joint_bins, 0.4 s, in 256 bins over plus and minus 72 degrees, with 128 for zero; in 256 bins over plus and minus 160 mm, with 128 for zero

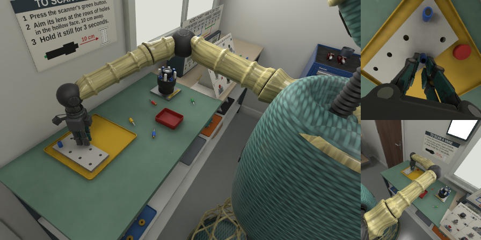R joints 98 10 71 79 101 74 35, 807 129 46, 0 -1 -100, 52 -86 1, 15. Torso joints 619. Camera 214 503 743, 30 -69 -66, -87 -48 10

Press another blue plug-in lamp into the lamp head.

130 128 129 129 130 130 128 1 128
